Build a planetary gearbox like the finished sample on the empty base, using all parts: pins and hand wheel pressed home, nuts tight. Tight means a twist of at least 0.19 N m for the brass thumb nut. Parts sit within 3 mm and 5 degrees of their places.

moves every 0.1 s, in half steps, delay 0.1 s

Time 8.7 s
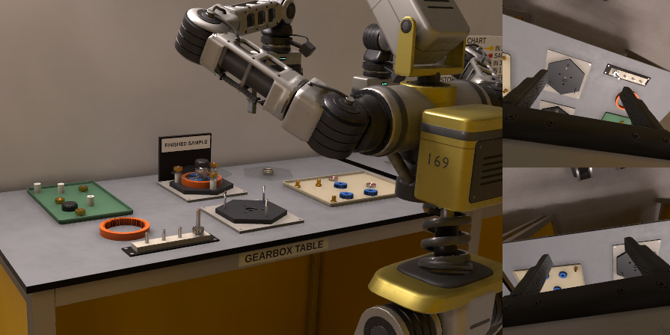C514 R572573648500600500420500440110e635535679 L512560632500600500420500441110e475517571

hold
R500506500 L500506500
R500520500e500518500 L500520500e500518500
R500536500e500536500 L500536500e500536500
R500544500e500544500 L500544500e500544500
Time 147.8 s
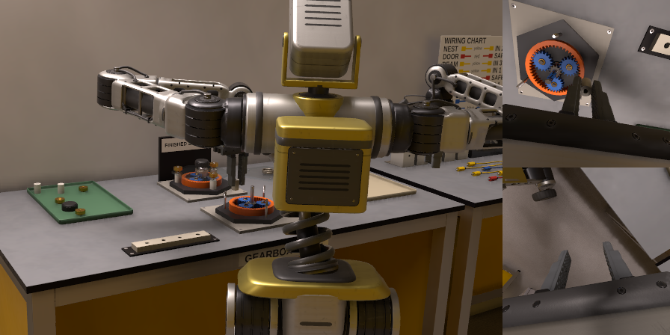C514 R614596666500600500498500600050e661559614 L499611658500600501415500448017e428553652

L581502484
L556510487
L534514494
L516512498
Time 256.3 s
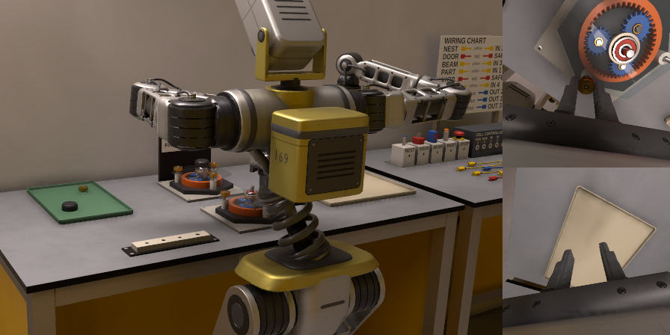C514 R567596717500600500406500535040e626558681 L513621656500600500564500576024e441560648

L497500501500608500500
L499500502500608500500
L499500502500608500500
L499500502500608500500
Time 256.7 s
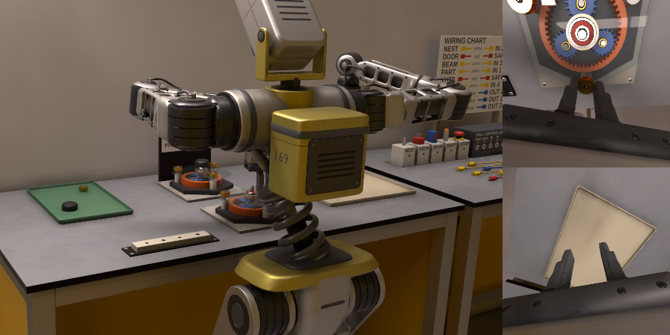C514 R567596717500600500406500535040e626558681 L512621656500600500600500506024e441560648

L499500502500608500500
L499500502500608500500
L499500502500608500500e500488500
L499500502500608500500
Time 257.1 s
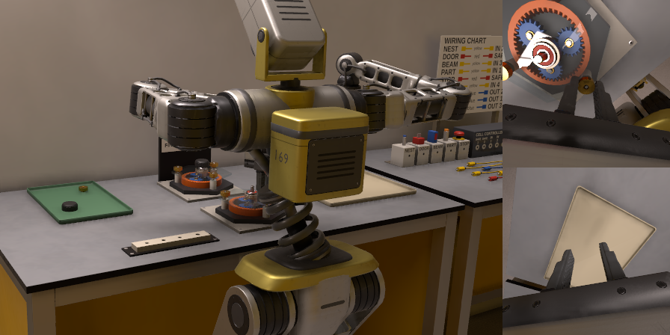C514 R567596717500600500406500535040e626558681 L512621656500600500574500432024e441558648

L500500500500602500500
L500500500500564500500
L500500500500524500500
hold
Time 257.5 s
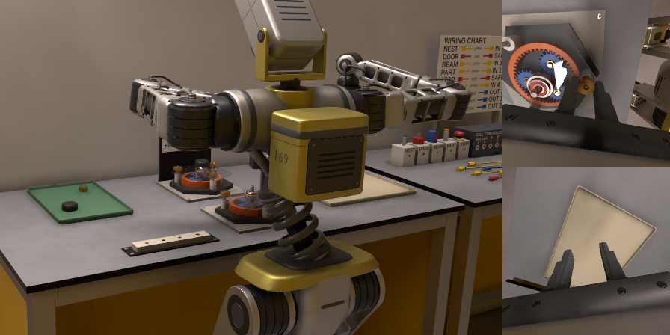C514 R567596717500600500406500535040e626558681 L512621656500600500524500403024e441558648

hold
L500500500500500500510
L500500500500500500508
L500500500500492500500
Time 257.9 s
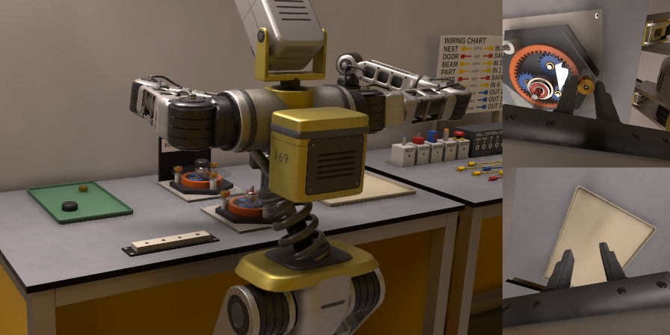C514 R567596717500600500406500535040e626558681 L512621656500600500523500403034e441558648

L500500500500454500500
L500500500500412500500
L500500500500394500500
L500500500500390500500
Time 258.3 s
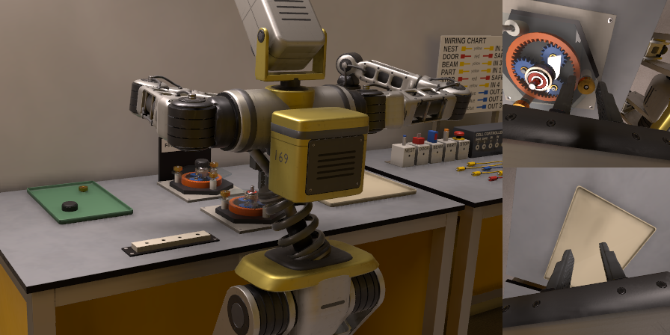C514 R567596717500600500406500535040e626558681 L512621656500600500562500422032e441559648

L500500500500388500500
L500500500500388500500e499500502
L500500500500390500500
L500500500500390500500
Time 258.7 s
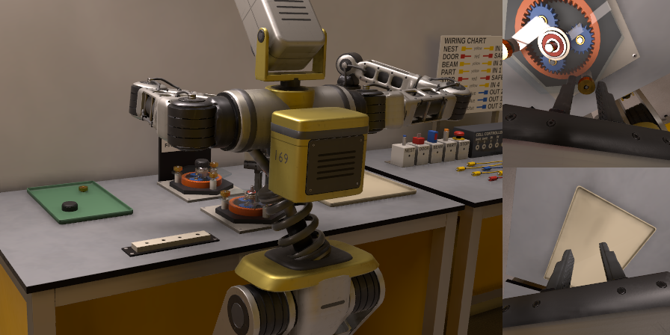C514 R567596717500600500406500535040e626558681 L512621656500600500600500492032e441559648

L500500500500390500500
L500500500499390502500e501496503
L500500500499388502500
L500500500500388500500
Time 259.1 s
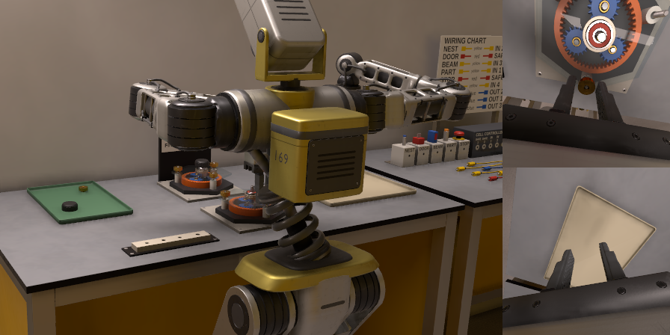C514 R567596717500600500406500535040e626558681 L512621656500600500573500568032e441559648

L500500500500390500500
L500500500500390500500
L500500500500390500500
L500500500499388502500
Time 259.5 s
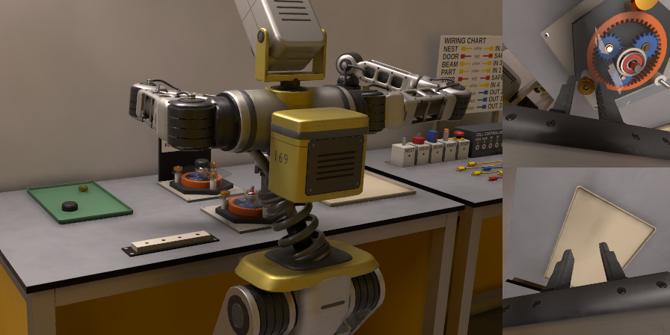C514 R567596717500600500406500535040e626558681 L512621656500600500500500600032e441561648

L500500500499388502500
L502500501500390500500e502498501
L500500500500390500500
L500500500500390500500
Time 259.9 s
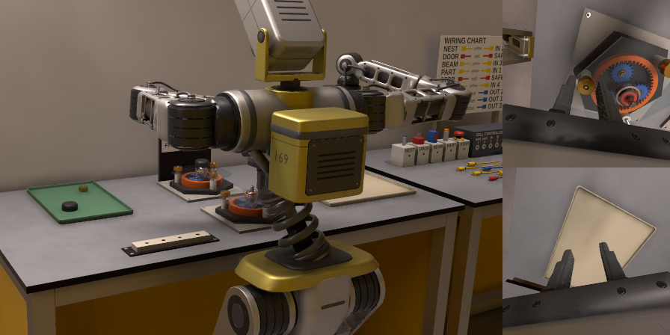C514 R567596717500600500406500535040e626558681 L512621656500600500426500568032e441561648

L500500500500390500500
L500500500500388500500
L500500500500388500500
L500500500500390500500
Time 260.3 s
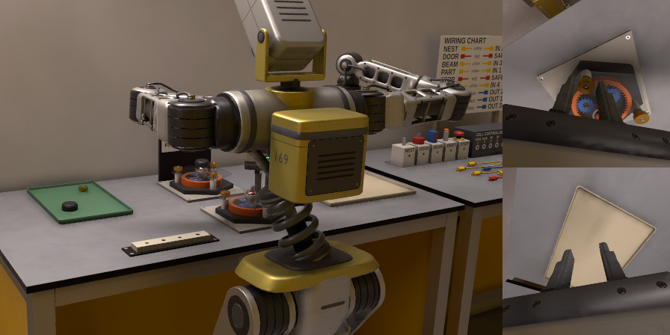C514 R567596717500600500406500535040e626558681 L512621656500600500400500491032e441563648

L500500500499390502500
L500500500499390502500
L500500500502388501500e500500500
L500500500502396501500
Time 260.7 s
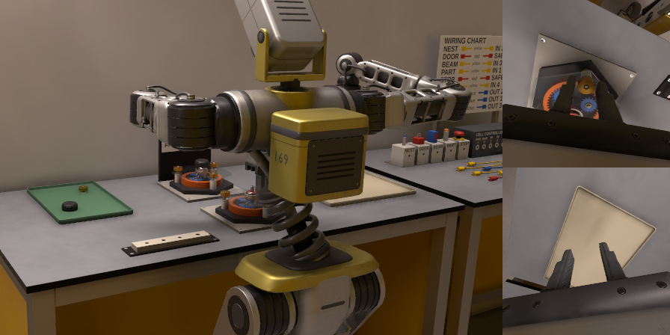C514 R567596717500600500406500535040e626558681 L512621656500600499430499428032e441565648

L500500500500436500500
L500500500500476500500
hold
hold
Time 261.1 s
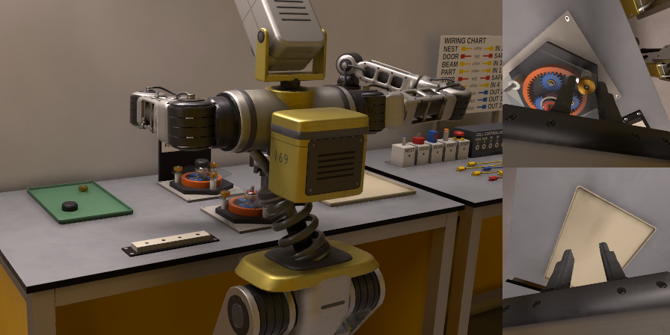C514 R567596717500600500406500535040e626558681 L512621656500600500474500403032e441565648

L500500500500502500468
hold
hold
hold
